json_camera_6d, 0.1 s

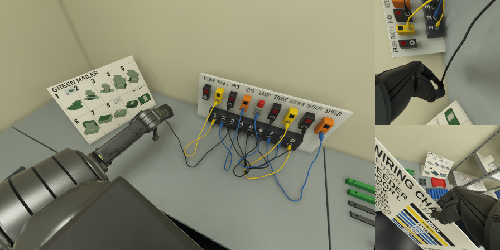R 720 336 -114, -18 69 70, 92 -14 37, 0, tips 12 34 104, 17 43 105, 5 43 104, -11 42 102, -23 42 91. L -118 -48 796, -37 -5 93, -87 38 -32, 3, tips 13 -28 104, 13 -49 105, 5 -38 52, -9 -36 47, -18 -35 43. Base. Head 37 49. Camera 1540, 0 -66 -75
{"right": {"position": [0.720, 0.336, -0.114], "rotation": [-0.355, -0.707, 0.611, 0.917, -0.137, 0.374], "gripper": 0.000, "thumb": [0.012, 0.034, 0.104], "index": [0.017, 0.043, 0.105], "middle": [0.005, 0.043, 0.104], "ring": [-0.011, 0.042, 0.102], "little": [-0.023, 0.042, 0.091]}, "left": {"position": [-0.118, -0.048, 0.796], "rotation": [0.339, 0.923, 0.181, -0.867, 0.382, -0.321], "gripper": 0.003, "thumb": [0.013, -0.028, 0.104], "index": [0.013, -0.049, 0.105], "middle": [0.005, -0.038, 0.052], "ring": [-0.009, -0.036, 0.047], "little": [-0.018, -0.035, 0.043]}, "base": [0.000, 0.000, 0.000], "head": [0.649, 0.850]}

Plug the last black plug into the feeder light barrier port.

{"right": {"position": [0.720, 0.335, -0.114], "rotation": [-0.355, -0.707, 0.612, 0.917, -0.137, 0.374], "gripper": 0.000, "thumb": [0.014, 0.063, 0.087], "index": [0.016, 0.020, 0.091], "middle": [0.004, 0.037, 0.101], "ring": [-0.010, 0.038, 0.100], "little": [-0.023, 0.042, 0.091]}, "left": {"position": [-0.079, -0.051, 0.759], "rotation": [0.148, 0.982, 0.115, -0.977, 0.163, -0.139], "gripper": 0.000, "thumb": [0.014, -0.039, 0.100], "index": [0.015, -0.037, 0.101], "middle": [0.005, -0.038, 0.052], "ring": [-0.009, -0.036, 0.047], "little": [-0.018, -0.035, 0.043]}, "base": [0.000, 0.000, 0.000], "head": [0.649, 0.850]}
